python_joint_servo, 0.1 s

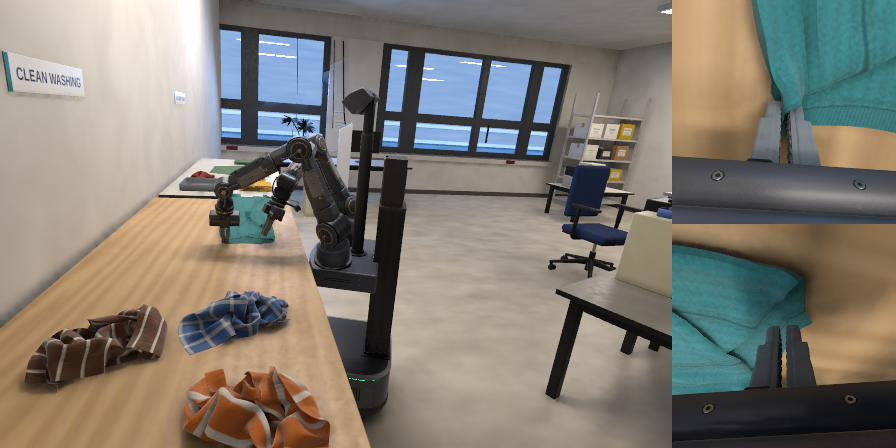R joints -48 44 20 93 -46 51 56, 341 210 844, 33 22 -92, -59 81 -2, 4. L joints -24 28 -44 94 13 59 88, 482 270 816, 7 -20 -98, -94 -35 0, 5. Torso joints 338. Base. Camera -126 1613 1318, 12 -95 -28, -99 -14 7
right.servo_j([-0.844, 0.770, 0.357, 1.631, -0.811, 0.893, 0.970])
right.gripper.move(0.004)
left.servo_j([-0.421, 0.484, -0.763, 1.640, 0.233, 1.033, 1.539])
left.gripper.move(0.005)
torso.move(0.338)
base.move(0.000, 0.000, 0.000)

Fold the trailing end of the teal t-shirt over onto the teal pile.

right.servo_j([-0.767, 0.768, 0.431, 1.622, -0.763, 0.911, 0.779])
right.gripper.move(0.018)
left.servo_j([-0.418, 0.487, -0.762, 1.645, 0.234, 1.031, 1.537])
left.gripper.move(0.007)
